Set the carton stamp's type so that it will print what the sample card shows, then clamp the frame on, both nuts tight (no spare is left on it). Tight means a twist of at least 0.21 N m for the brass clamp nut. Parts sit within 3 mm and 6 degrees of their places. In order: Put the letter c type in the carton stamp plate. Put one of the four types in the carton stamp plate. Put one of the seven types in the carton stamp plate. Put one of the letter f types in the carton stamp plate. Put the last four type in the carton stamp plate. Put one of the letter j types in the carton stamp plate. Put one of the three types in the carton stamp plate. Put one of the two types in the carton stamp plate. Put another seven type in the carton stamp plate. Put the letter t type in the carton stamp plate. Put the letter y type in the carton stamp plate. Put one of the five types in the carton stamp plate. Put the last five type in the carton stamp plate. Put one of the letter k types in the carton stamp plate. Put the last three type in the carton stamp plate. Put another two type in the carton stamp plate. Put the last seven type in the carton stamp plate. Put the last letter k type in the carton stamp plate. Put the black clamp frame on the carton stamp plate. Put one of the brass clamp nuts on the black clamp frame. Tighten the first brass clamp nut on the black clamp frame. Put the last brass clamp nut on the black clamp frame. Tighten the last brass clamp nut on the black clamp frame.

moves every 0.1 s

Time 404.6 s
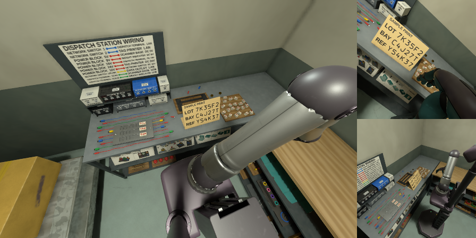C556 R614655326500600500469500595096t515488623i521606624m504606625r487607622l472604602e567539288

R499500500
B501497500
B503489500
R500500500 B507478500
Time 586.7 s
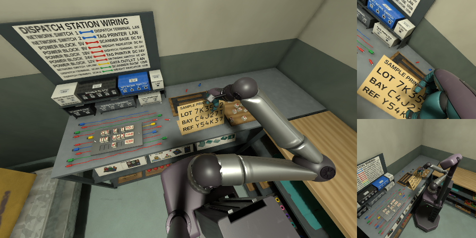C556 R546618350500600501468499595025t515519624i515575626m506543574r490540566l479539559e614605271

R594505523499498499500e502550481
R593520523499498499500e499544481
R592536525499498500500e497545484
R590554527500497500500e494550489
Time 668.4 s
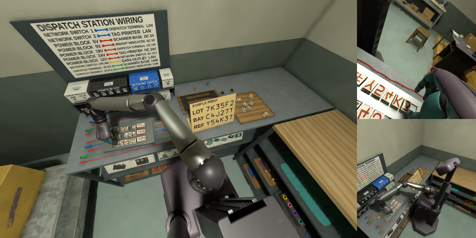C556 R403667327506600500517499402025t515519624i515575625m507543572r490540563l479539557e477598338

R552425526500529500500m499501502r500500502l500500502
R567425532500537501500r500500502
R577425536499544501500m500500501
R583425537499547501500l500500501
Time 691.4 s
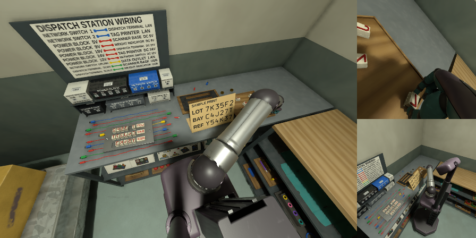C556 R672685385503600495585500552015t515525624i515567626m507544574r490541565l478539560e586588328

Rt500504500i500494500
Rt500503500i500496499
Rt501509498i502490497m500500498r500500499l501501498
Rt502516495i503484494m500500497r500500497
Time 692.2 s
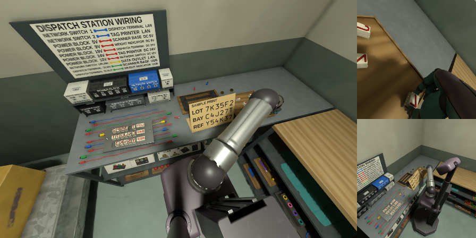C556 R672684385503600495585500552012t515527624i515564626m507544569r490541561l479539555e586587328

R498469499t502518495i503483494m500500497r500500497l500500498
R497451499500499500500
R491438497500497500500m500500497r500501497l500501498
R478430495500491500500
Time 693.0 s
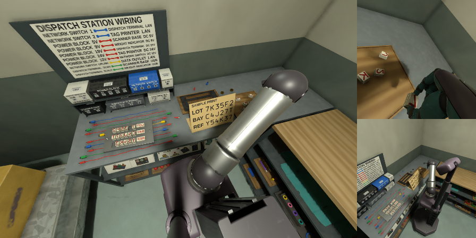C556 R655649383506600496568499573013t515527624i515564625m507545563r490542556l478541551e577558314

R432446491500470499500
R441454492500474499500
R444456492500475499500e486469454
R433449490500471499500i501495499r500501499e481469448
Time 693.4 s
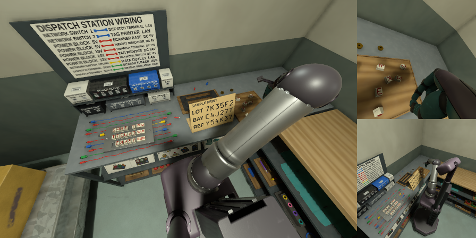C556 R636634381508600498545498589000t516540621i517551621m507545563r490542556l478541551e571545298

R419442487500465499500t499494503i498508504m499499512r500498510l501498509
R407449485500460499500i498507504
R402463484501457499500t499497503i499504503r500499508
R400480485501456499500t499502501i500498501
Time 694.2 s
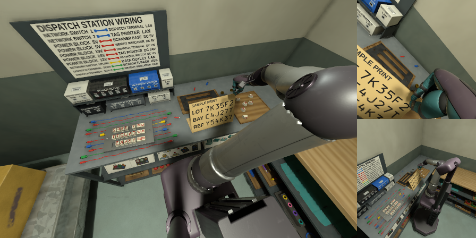C556 R579618374510599508461497592000t515540625i517553626m506544574r490540566l479539560e554531275

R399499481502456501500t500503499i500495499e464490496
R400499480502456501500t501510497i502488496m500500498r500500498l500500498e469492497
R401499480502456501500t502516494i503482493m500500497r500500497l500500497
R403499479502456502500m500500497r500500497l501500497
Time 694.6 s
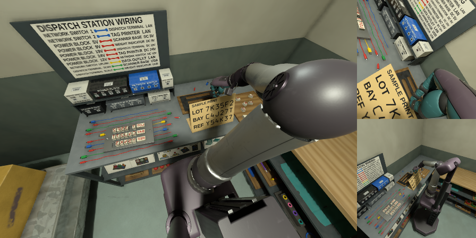C556 R549618369506599513424496565000t515540625i518549625m506544572r490540564l479539558e543528274

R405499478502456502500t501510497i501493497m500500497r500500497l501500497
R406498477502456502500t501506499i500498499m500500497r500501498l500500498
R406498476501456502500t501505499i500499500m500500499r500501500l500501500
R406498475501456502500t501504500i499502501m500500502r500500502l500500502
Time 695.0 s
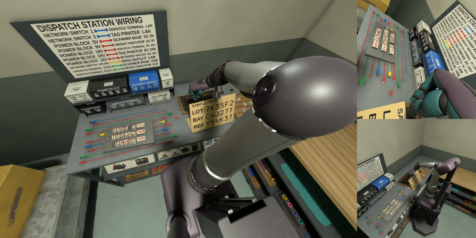C556 R520618363498599516403494525000t514539625i517550625m506544570r490541562l479540556e539527274

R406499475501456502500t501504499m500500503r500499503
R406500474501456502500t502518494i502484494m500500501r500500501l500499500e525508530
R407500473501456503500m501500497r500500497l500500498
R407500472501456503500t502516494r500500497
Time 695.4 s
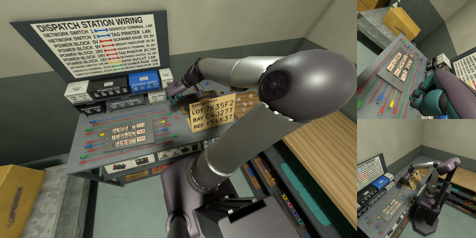C556 R491618356490599514403493479000t514543625i521550626m506544570r490541562l478539556e545529281

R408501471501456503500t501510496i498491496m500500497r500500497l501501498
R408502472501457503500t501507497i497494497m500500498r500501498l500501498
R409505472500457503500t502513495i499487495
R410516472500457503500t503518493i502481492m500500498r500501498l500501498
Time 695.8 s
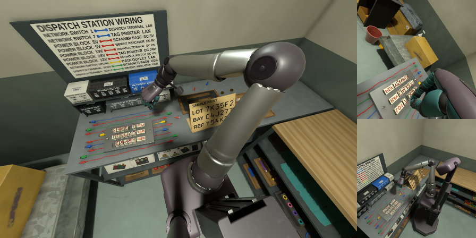C556 R462619348482598508422491438000t514543624i518551626m507544567r490541560l478541554e549536302

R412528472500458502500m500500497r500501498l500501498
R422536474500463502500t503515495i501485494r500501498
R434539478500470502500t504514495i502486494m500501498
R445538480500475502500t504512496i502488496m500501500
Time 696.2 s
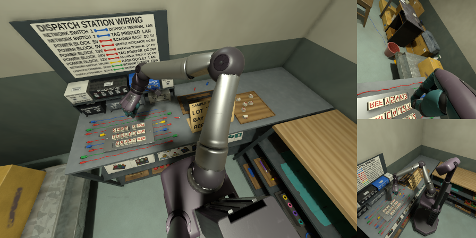C556 R439629340479598500452489413000t513542624i518550625m506545564r490542558l478542552e536549327

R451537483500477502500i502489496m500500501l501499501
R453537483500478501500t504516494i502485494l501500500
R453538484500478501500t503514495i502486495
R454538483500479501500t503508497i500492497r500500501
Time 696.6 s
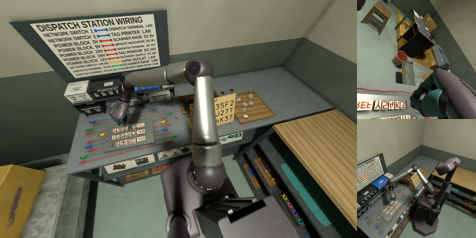C556 R426639336479598495471489405000t513542624i519550625m506544565r490542557l479541552e520562339

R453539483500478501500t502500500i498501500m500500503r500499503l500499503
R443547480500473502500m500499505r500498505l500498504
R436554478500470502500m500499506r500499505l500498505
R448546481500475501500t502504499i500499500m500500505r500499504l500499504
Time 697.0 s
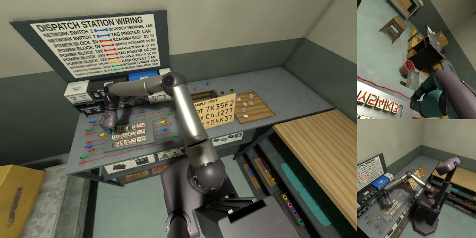C556 R409653331479597489498488401000t513539625i517550625m506543570r490541562l479539556e497578343

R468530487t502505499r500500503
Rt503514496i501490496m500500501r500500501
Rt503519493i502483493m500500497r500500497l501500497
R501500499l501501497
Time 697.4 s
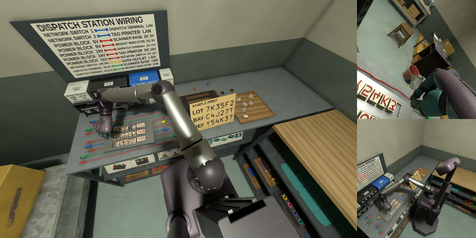C556 R401660328481597486511488401000t513543624i520550626m506544571r490540563l479539557e486587341

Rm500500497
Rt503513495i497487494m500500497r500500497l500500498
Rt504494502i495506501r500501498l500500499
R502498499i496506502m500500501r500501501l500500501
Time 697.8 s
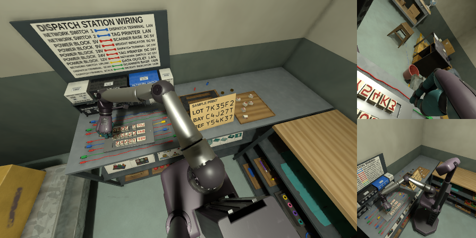C556 R401660328481597486511488401000t509548622i519545624m506544568r490541560l479540555e486587341

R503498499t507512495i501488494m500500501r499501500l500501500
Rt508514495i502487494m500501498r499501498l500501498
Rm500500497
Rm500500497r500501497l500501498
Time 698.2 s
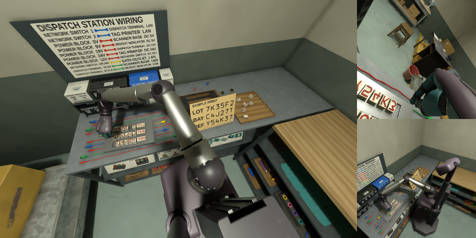C556 R401660328481597486511488401000t507548622i518544623m506544567r490542558l478541553e486586341

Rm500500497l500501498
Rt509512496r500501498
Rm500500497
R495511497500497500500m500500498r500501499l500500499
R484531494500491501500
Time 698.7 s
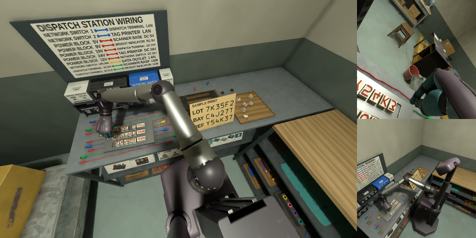C556 R401661328481597486512488401000t507548622i518544623m506545564r490543556l478542551e486587341

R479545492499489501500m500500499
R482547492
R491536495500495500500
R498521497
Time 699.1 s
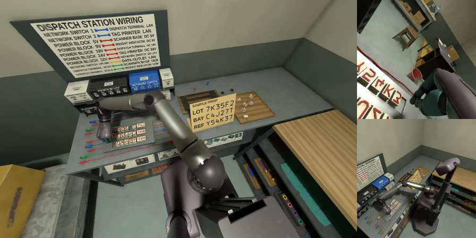C556 R396675326482597483521487403000t507548622i518544623m506545563r490543556l478542551e477599338

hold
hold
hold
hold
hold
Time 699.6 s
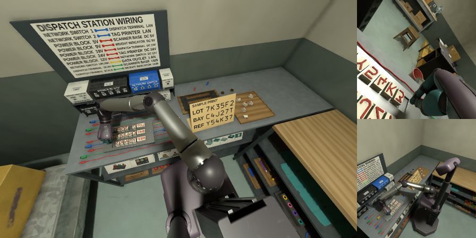C556 R395676326482597484521487403000t507548622i518544623m506545563r490543556l478542551e475600338

R501490499t508508497i501493497m500499500l500500501
R501479500t508492501i499509502m500500502r500499502l500500502
R502466500t507475503i498526503m500500506r500499505l501497505
R507459500500501501500t506469503i498530503m500499507r500498505l501497507
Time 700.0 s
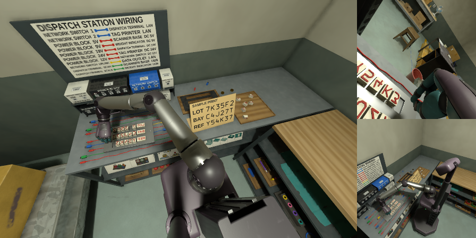C556 R395672326482597484521488403000t508543622i518548623m506545566r490542559l478541553e476598338

R520461502500502502500t506473503i497529502m500500506
R537468504500504503500t502488500m500500502r500500502l501500504
R558480507500507504500m500499504r500500502
R576490509500509505500m500499503r500500502
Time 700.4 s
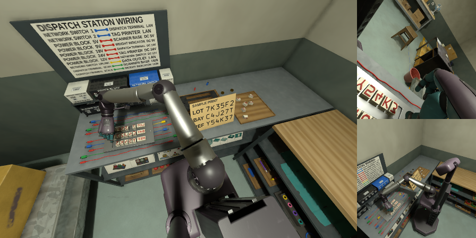C556 R403662327479597485518489402028t515517624i515577625m506544572r490541563l479539559e487587342

R588496509500511506500r500500502
R595499510500512506500r500500502
R596500510500513506500
R595500510500514506500r500499501
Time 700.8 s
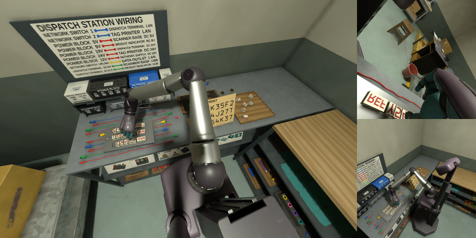C556 R433661331470595489505490401029t515516624i515577625m506543574r490541565l479539560e516574346

R594500509501514506500
R594501509501515506500
R594501509502515506500
R595501511502516506500e588481460
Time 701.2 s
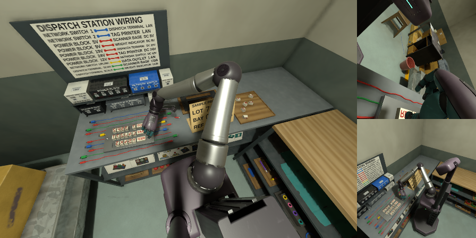C556 R461661334462593496490492401029t515516624i515577625m506543574r490540566l479539560e546567340

R594501513502516506500e583484453
R593502514502517506500e577488448
R593502515502518506500e571491443
R593501516503518506500e567496439
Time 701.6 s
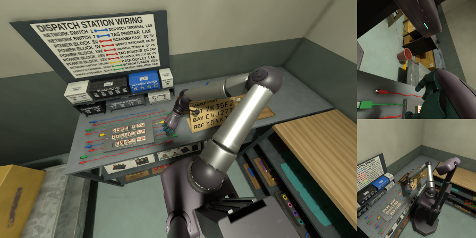C556 R486661338457590504475492404029t515516624i515577625m506543574r490540566l479539560e570563325

R593500516503519505500e567505436
R592500516504519505500e566516433
R591500517504520505500e561521432
R591501517504521504500e549519433
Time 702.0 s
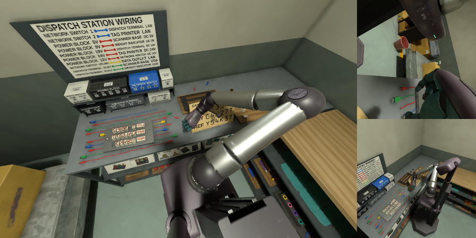C556 R517662345453586519454494411029t515516624i515577625m506543574r490540566l479539560e590566305

R591500518504522504500e537515438
R590500519505522504500e527512444
R590500520505523504500
R589499521505523503500
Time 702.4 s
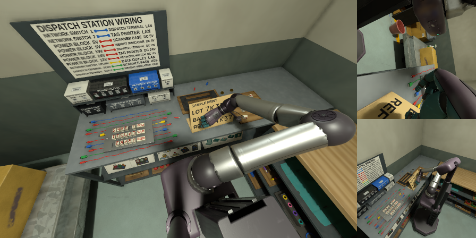C556 R545661351455583534435495425029t515516624i515577625m506543574r490540566l479539560e600570287

R588499522505524503500
R586499523506524503500
R586500523506525503500
R587502524507526502500
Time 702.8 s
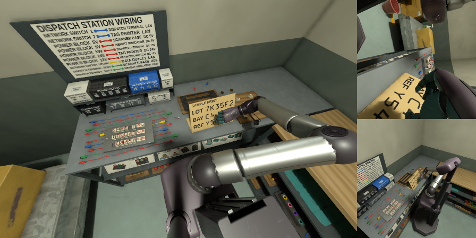C556 R568661358462580547420496441029t515516624i515577625m506543574r490540566l479539560e605575277

R587502524507527501500
R587501524507527501500
R587499525507528500500
R587498527507528500500
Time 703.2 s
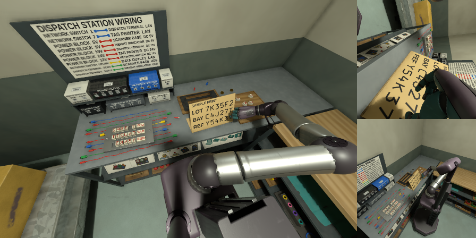C556 R599661367478575563405498469029t515516624i515577625m506543574r490540566l479539560e608582272

R585501528507528500500
R580508528506527500500
R567525525505524499500
R552540521504519499500
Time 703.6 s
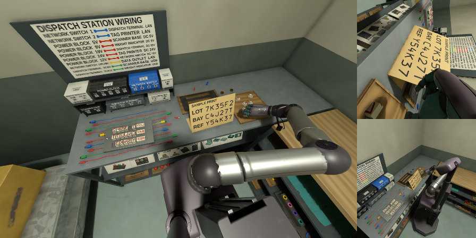C556 R621663375494571570400499492029t515516624i515577625m506543574r490540566l479539560e611591273

R532546514503513499500
R517542508
R506529504
hold
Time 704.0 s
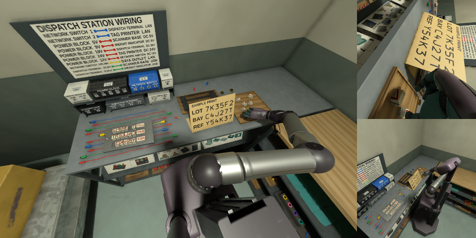C556 R630677378502569572400499504029t515516624i515577625m506543574r490540566l479539560e613601276

hold
hold
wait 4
R498499500
R497499501
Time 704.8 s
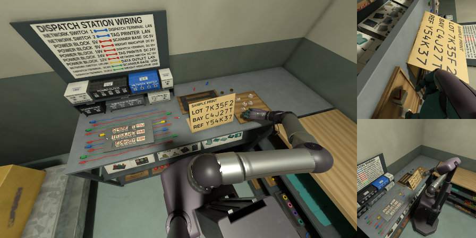C556 R630678378503569572400500504029t515516624i515577625m506543574r490540566l479539560e613602276

hold
hold
hold
hold
R498502500
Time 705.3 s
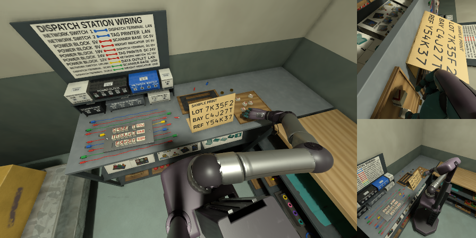C556 R630678379503569572400500504029t515516624i515577625m506543574r490540566l479539560e613602276

R497506501
R497512500
R498517500
R499518499
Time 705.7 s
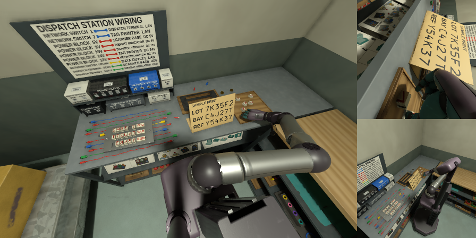C556 R629681379503569572400500504029t515516624i515577625m506543574r490540566l479539560e613604277

R499517499
R499513499
R500510499
hold
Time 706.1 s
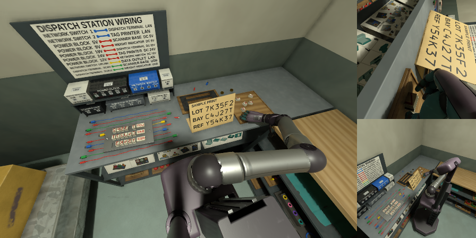C556 R629686378503569572400500504029t515516624i515577625m506543574r490540566l479539560e613607277

hold
hold
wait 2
Rt500505500i500495500
R499500500
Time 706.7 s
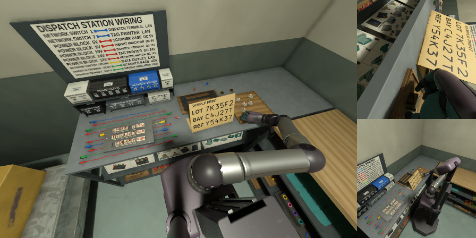C556 R630686378503569572400500504027t515517624i515576625m506543574r490540566l479539560e613608278

Rt500505500i500495500
R499501500t500504500i500496500
Rt500504500i500496500
R500500499t500504500i500496500
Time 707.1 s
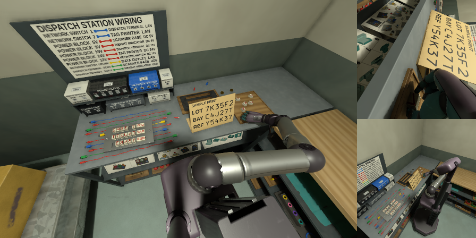C556 R630686379503569572400500504019t515523624i515570625m506543574r490540566l479539560e613608278

Rt500504500i500496500
R500498499t500505500i500496500
R499494500t500505500i500495500
R499488500t501505499i501495499l500500499
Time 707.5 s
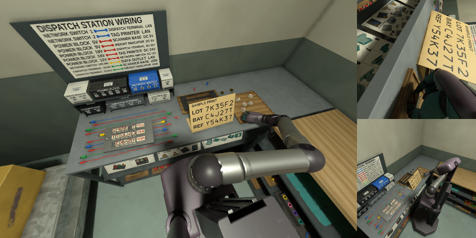C556 R630686378503569572400500504014t515527625i515567626m506543574r490540566l479539560e613608278

R499481500t501509497i502491497m500500497r500500497l500500497
R499477499t501511497i502489497l501500497
R499477499498503500500t500512497i501489497m500500497r500500497
R498480500495506500500m500500497r500500497l501501497
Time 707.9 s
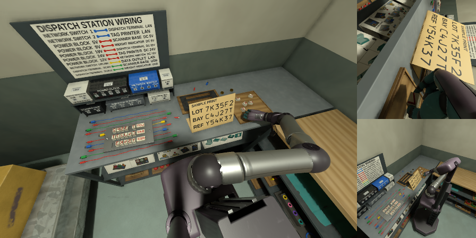C556 R630680378503569572400500504012t515528624i516566625m507544571r490540563l479539557e613604277

R498486501489513501500t501511497m500500497
R498491503483521502500m500500497r500500497l500500498
R498494505476530506500m500500497r500500497l500500498
R498496506470537509500
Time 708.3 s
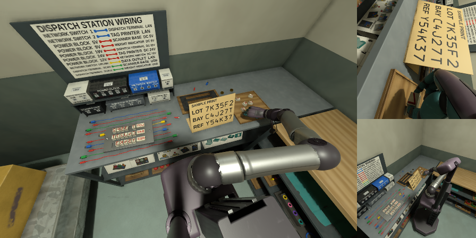C556 R630677379513580559403500522012t515528624i515566625m507544567r490540559l479540554e611594278

R500496507466543515500m500500497r500501498l500501498
R501496507465547519500
R504496507467550524500t501512497i502488497m500501498r499501498l500501498
R505496506470551528500m500501498r499501499
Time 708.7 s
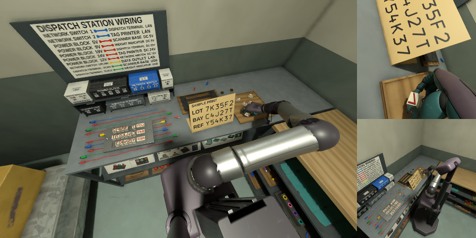C556 R630678379515597520423499564012t515528624i515566625m507544564r490541557l479541552e605582290

R507498505474551533500l500501499
R509499504478550536500r500502499
R509500501484549538500
R508501499489547538500t501513497i501487497
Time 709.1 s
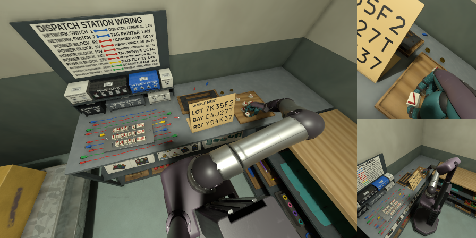C556 R632677380482598495467499594012t515528624i516566625m507545563r490543556l478542551e603585299

R507501497494542534500t501514496i501486496
R506501497497535529500i502486496
R504500497499526522500t501508498i502492498
R502502498500518515500
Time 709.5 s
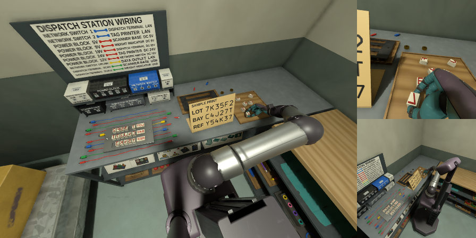C556 R632677379450586504508500600012t515528624i515566625m507545563r490543556l478542551e606589296

R501507498
R500513499501505504500
R499517499
R499516499
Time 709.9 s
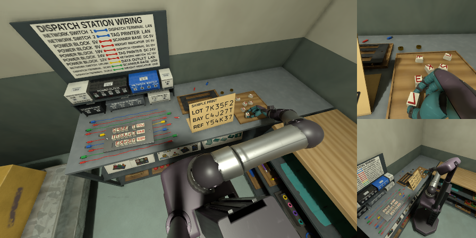C556 R633680379444583509516500599013t515528624i516566625m507545563r490543556l478542551e607592294

R499513500
R500510500
R500507500
R500504500
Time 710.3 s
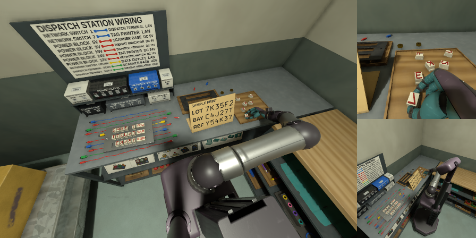C556 R633684379444582510517500599013t515528624i516566625m507545563r490543556l478542551e608595294

hold
hold
R499500499
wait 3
Rt501506499i500493499
